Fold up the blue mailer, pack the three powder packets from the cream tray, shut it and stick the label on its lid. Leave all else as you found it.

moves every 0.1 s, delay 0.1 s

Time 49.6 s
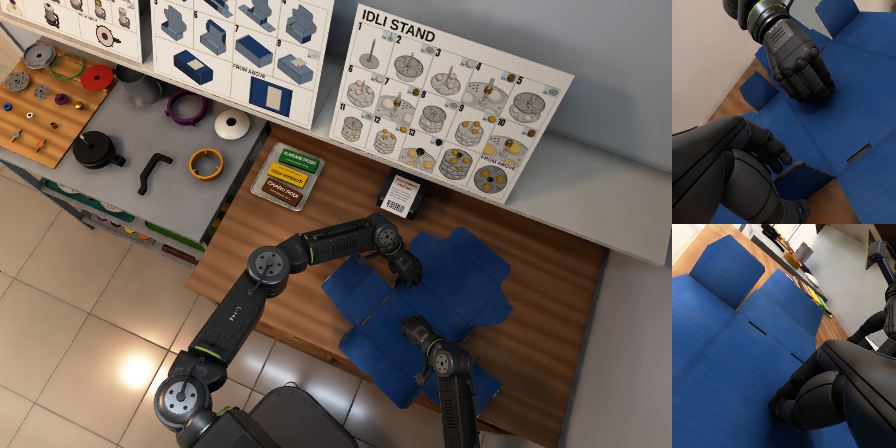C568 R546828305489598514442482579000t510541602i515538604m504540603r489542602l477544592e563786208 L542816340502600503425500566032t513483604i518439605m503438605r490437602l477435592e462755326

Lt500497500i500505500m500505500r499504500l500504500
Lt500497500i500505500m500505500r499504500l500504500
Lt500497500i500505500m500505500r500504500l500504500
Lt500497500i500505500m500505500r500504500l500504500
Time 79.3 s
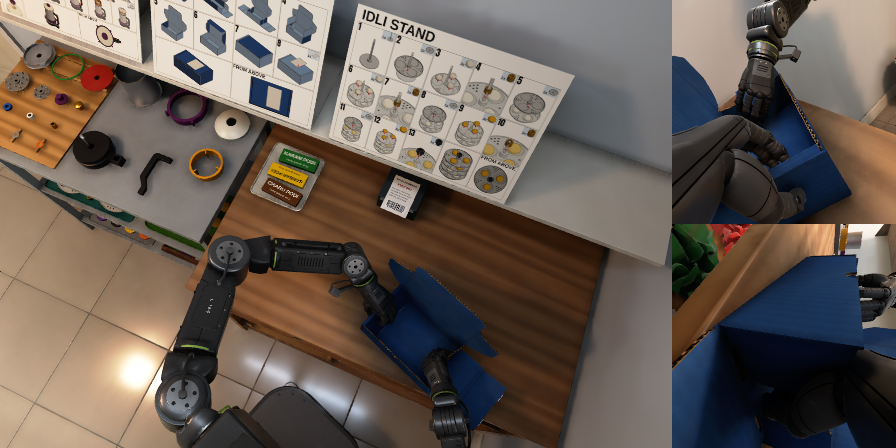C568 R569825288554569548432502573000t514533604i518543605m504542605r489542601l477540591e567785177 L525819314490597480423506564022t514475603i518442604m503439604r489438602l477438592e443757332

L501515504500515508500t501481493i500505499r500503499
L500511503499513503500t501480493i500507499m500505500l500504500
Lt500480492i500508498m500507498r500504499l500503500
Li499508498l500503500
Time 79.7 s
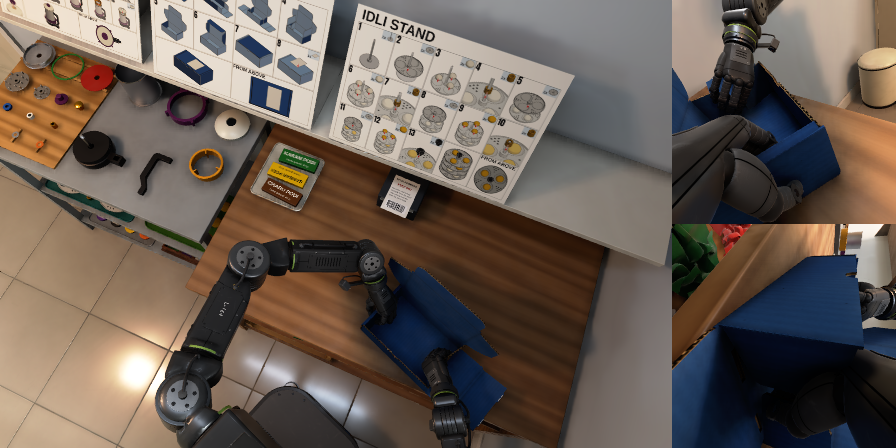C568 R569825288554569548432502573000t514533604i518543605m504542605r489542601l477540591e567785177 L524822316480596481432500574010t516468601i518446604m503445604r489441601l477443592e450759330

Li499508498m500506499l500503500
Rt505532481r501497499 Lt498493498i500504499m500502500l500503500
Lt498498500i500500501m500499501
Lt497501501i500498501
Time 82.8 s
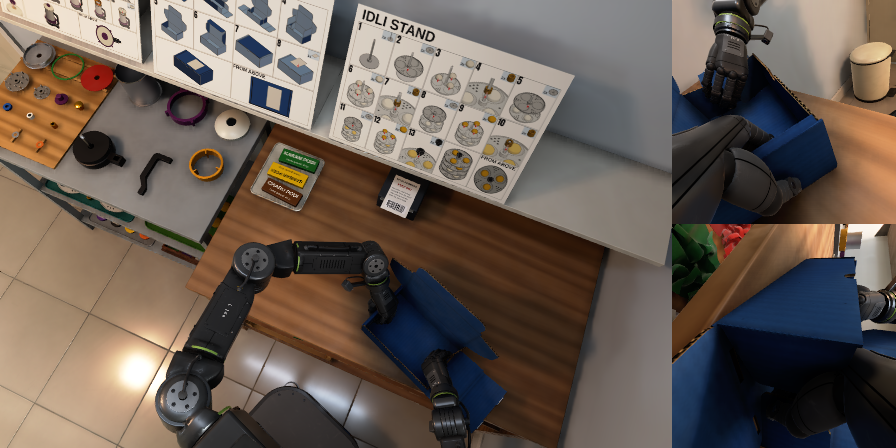C568 R569824287554569548432502574000t514533604i518543605m504542605r490540601l477540591e567785177 L524824316478596485433496574003t515466603i518450604m504450603r490449601l478451591e452759329

hold
Li492516493r500503499
hold
hold
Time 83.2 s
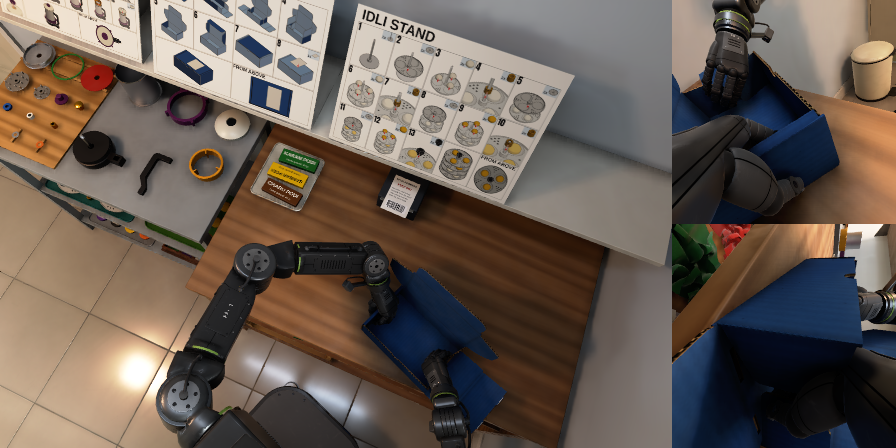C568 R569824287554569548432502574000t514533604i518543605m504542605r490540601l477540591e567785176 L525825316478596485433496574003t516466603i519450604m504451603r490450601l477452591e452759329

Li500518492
Lt502471483i502516493m500508497
Rt502531482i497477486r501495498 L497512499499499500500t501476488i502513495m500506498r500502500l500501500
L497515498498499500500t500480491i500511496m500505499r500501500
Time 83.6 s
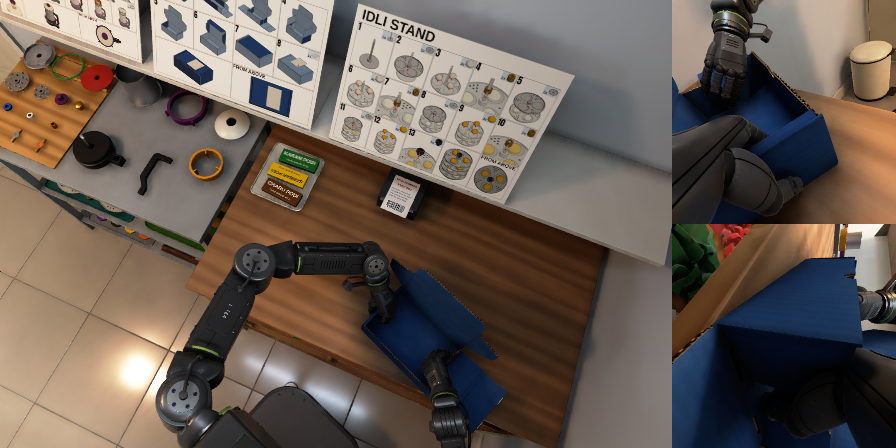C568 R569825287554569548432502574000t514533604i518543605m504542605r490540601l477540591e567785176 L525825316478596486434496575003t516466603i516450604m504450604r490450601l477452591e452759329

L497515499t499483492i501509497m500504499
Lt499484493i500508497
Rr502494497 Lt499485494i499507498m500503499
L496513499t498486494i500506498m500502499
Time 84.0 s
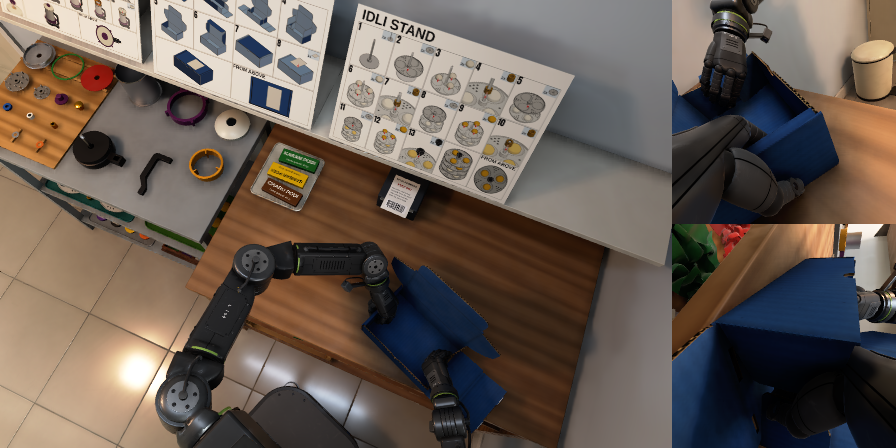C568 R569824287554569548432501574000t513533604i518543605m504542605r489540601l476540591e567785176 L525825316480597486434497575004t516468603i517451604m504451604r490451601l476452592e452760329

Lt498486495
Lt498487495i500505499m499502500
hold
hold
Rt501517493i499488495m500496498r500497498l501499500 L496510500t498488495
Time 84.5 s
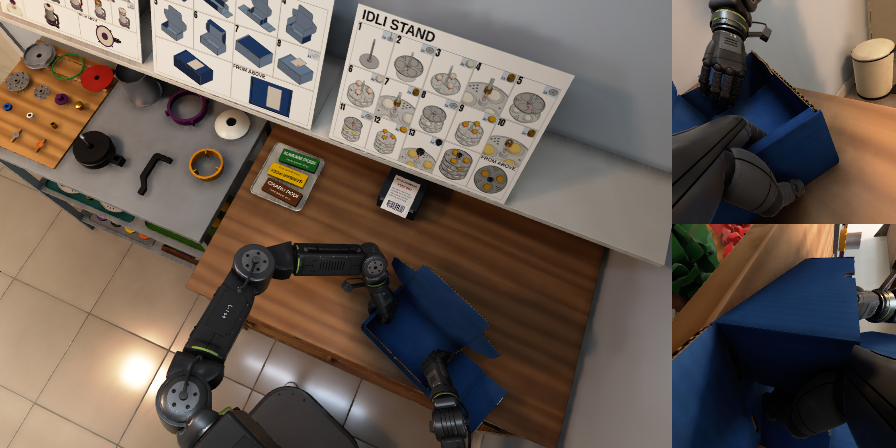C568 R569824287554569548432501574000t513533604i518543605m504542605r491540601l476540591e567785176 L525826316480597486433497575005t516468603i518451605m503451604r490451601l476452592e452760329

Rt499500500i500499500m500499500r500499500l499500500
Rt500499500i500501500m500501500r500501500l500501500 L496509500t498488496
R498499500t500500499i497502500m500502500r500502500l500502500 L496508500
R496486498498500502500t500500499i499502499m500503499r500503500l500503500
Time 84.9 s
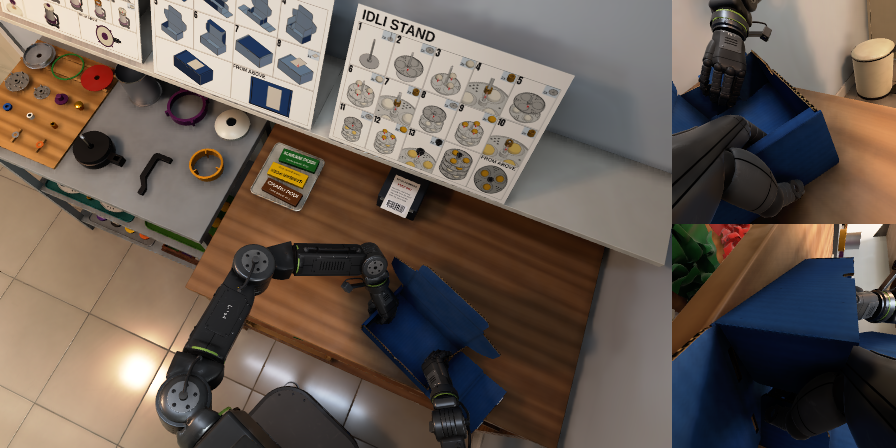C568 R569824287554569548432501574001t513530604i519544606m504543605r491541601l476541591e567785176 L525826316480597486433497575005t516469603i518451605m503451604r490451601l476452592e452760329

R493472495496500504500t500499500i500503500m500503500r500503500l499504500
R494464495492500509500t500492500i500511499m500510500r500511500l498512501 L496508499
R496464497488500513500t499489500i499511500m500512501r500509500l500515500
R499468499485500517500t499492500r499509500l500511500
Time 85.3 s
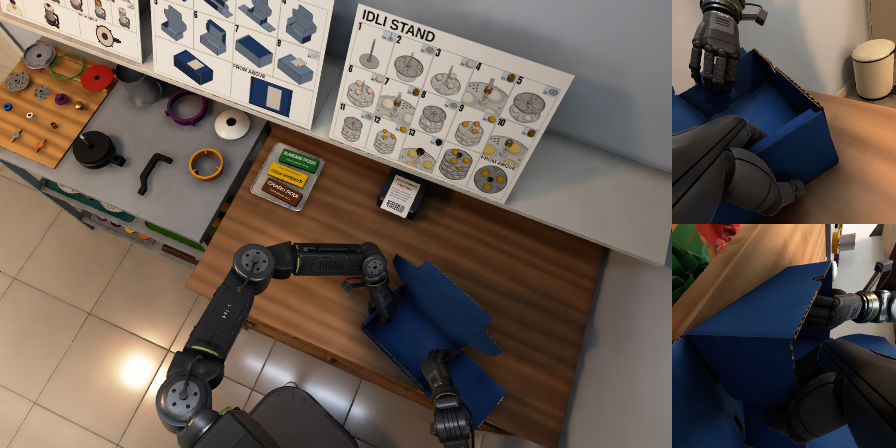C568 R567815285548576543432501574015t513524604i519553605m504551605r491550601l475551592e570780177 L525826316480597486433497574005t515468604i518451605m503451605r490451601l476452592e452760329

R500469500484500518500t499497500r499507501l500507500
R501470500483500519500t500501500l501503500
R503472497484501520500l501502500
R507477488487502521500t500501501
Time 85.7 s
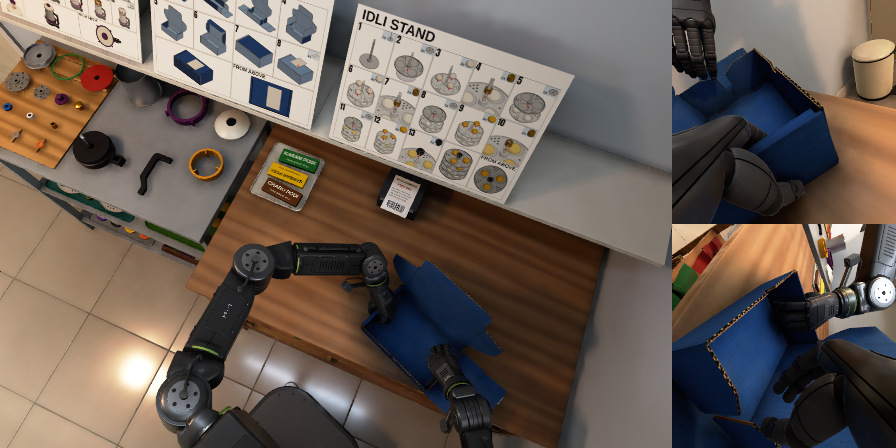C568 R567806284531591528432501574022t513522604i518556605m504556605r490556602l476558592e575774183 L525826316480597486433497574005t515468604i518451605m503451605r490451601l476452592e452760329

R511484478490504522500t500498501i500503500m500503500r500503500l501503500
R515491467493506523500l500503500
R519496459495508523500t500498500
R523498453496508521500
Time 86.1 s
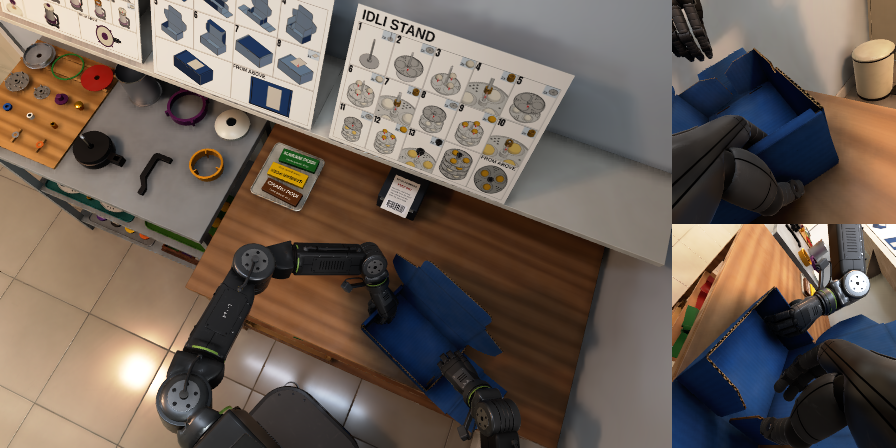C568 R570803275508598518437491578027t512520605i518559605m504559605r490559602l477561592e576770178 L525826316480597486433497574005t515468604i518451605m503451605r490451601l476452592e452760329

R527499450497507518500
R534498449499505514500
R541497449500504510500t500504500i500498500m500497500r500497500l500497500
R546496450501502506500t500506499m500498500
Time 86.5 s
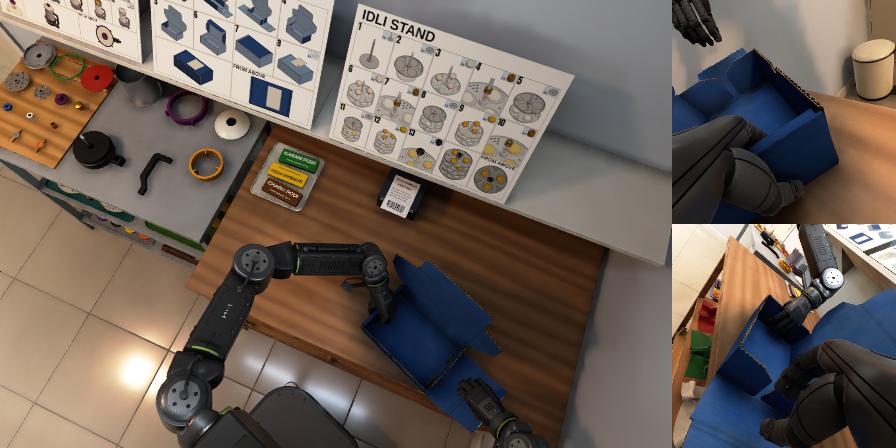C568 R580802258492598516445482582026t512520605i518559605m504559605r490559602l477561592e575765164 L525826316480597486433497574005t515468604i518451605m503451605r490451601l476452592e452760329

R546495453501501504500t502518495i500492498m500495498l500497500
R534496467t500501500i500499500m500499500
Rt501510497i500495499m500496499
R506499494t499492502i500502501m500500501 L496508500
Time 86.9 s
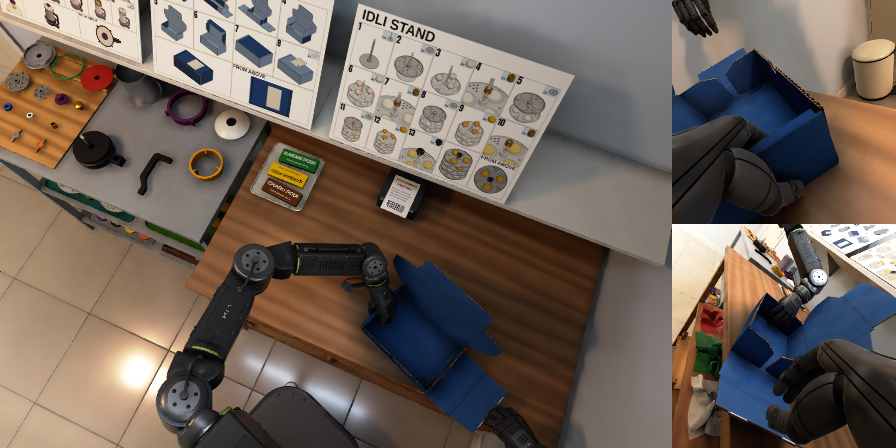C568 R592801246488598518447479582014t513529603i518555605m504556605r490556602l477558592e574761158 L525826316480597486433497574005t515469604i518451605m503451605r490451601l476452592e452760329

Ri500501501
hold
hold
hold
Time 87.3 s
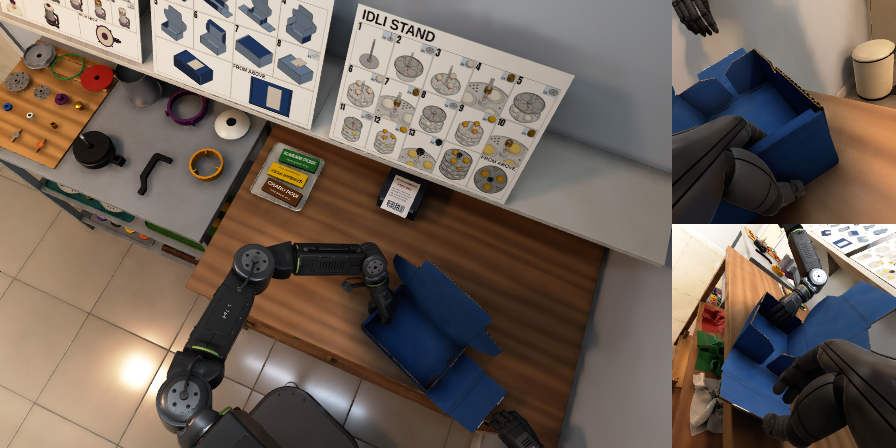C568 R593801245488598517447479582020t512523604i518556606m504555605r490556602l477558592e574761158 L525826316480597486433497574005t515468604i518451605m503451605r490451601l476452592e452760329

R499500501
R499501502
hold
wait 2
R502516497499500499500t500502500i500498500m500498500r500498500l500498500
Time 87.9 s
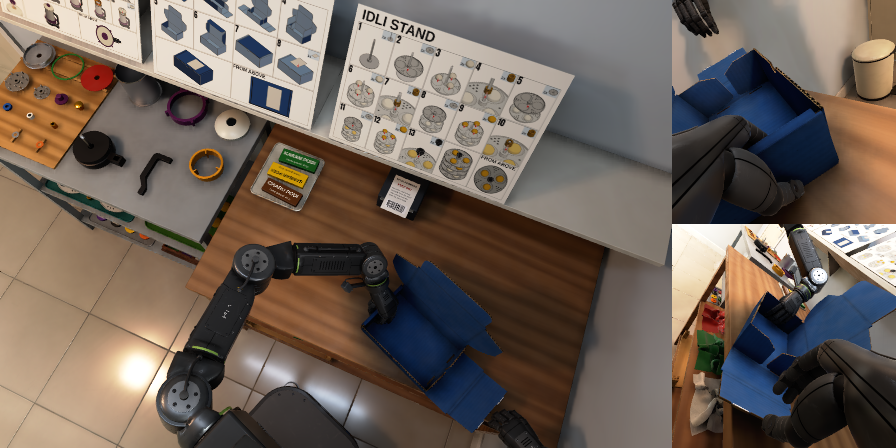C568 R593801246488598517447479582020t512523604i518556606m504555605r490556602l477558592e574761158 L525826316480597486433497574005t515468604i518451605m503451605r490451601l476452592e452760329

R505532493498501498500t501506499i500496499m500498499
R505544493497501498500t500501500i500498500m500499500
R503545495t501506499i500496499m500498500
R501544498t500498500i500501500m500500501e497514506
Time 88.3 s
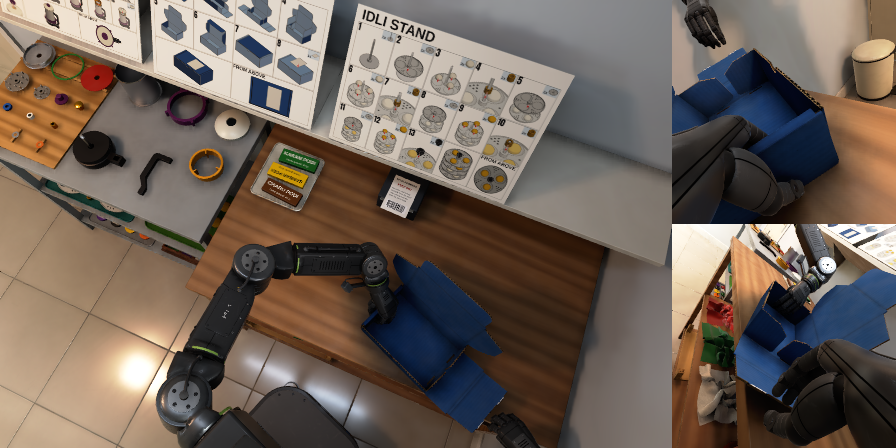C568 R594812244490598515447482583014t513527604i518553605m504554605r490555602l477556592e573765159 L525826316480597486433497574005t515468604i518451605m503451605r490451601l476452592e452760329

R498541500t500498501i500501500
R492527507502500501500m500501500
R484509515504500502500t500495501i500504501m500504500r500503500l500503500
R480490519507500504500t500494500i500506500m500506500r500505500l500505500
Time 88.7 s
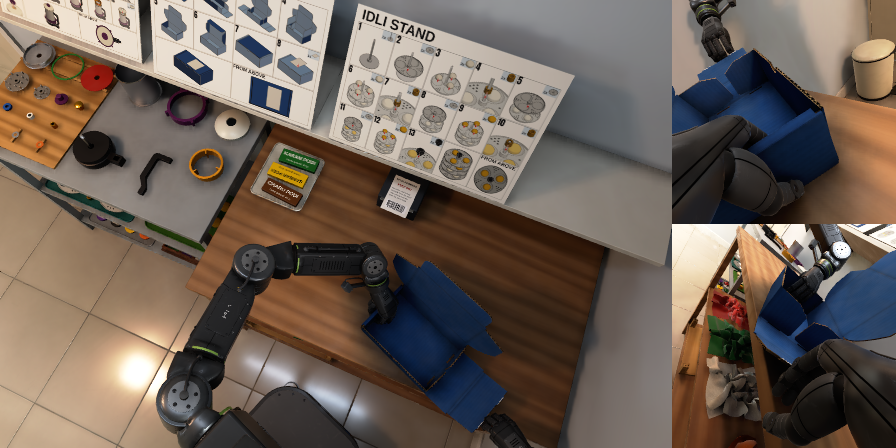C568 R593822245489598516447480583016t513524605i518554605m504552605r490555602l477557592e572769160 L525826316480597486433497574005t515469604i518451605m503451605r490451601l476452592e452760329

R478479520509500505500t500498500i500503500m500505500r500502500l500502500
R479474519510500506500t500494500i500506500m500511501r500505500l500505500
R480473519511500507500t500499500i500501500m500508500r500501500l500501500
R479474520511500507500t500493500i500506500m500513500r500507500l500507500
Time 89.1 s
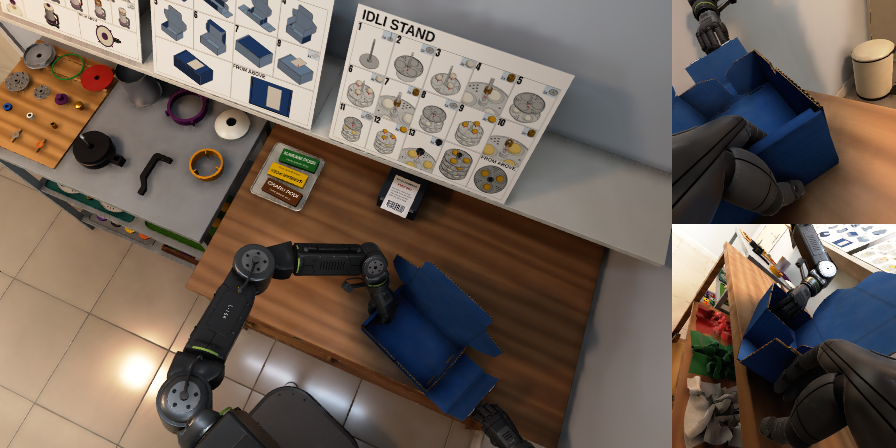C568 R586815251483595527449468580029t513519605i518560605m504561605r490560602l477562592e571769160 L525826316480597486433497575005t515469604i518451605m503451605r490451601l476452592e452760329

R477476521512500508500t500499500i500501500m500506500r500501500l500502500
R476480522512500508500t500493500i500506500m500509500r500506500l500506500
R476483522511500508500t500490500i500510500m500512499r500510500l501507500
R482489517508500505500m500513499
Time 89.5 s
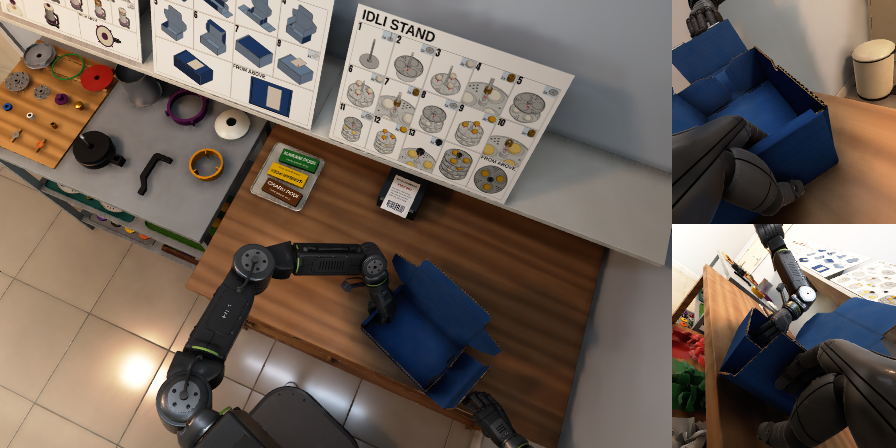C568 R579808259475589539453454575042t513513605i518566605m503570605r490566602l477568592e570772160 L525826316480597485433497574005t515468604i518451605m503451605r490451601l476452592e451760329

R489494510r500506500
Rl500503500
Rm500502500
Rm500500501
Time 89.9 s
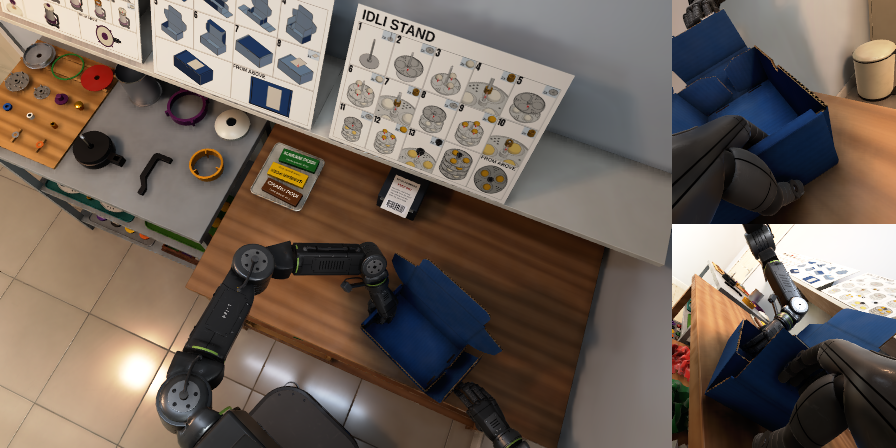C568 R576807261473587542454450573056t513507605i518572605m503578604r490572602l477574592e569773161 L525826316480597485433498574005t515468604i518451605m503451605r490451601l476452592e451760329

Rm500498501
R494500506502499502500t500495500i500505500m500503500r500505500l499504499
R486502514506499504500
R478503523508498505500t500493500i500507500m500507500r500507500l500506498e495518514
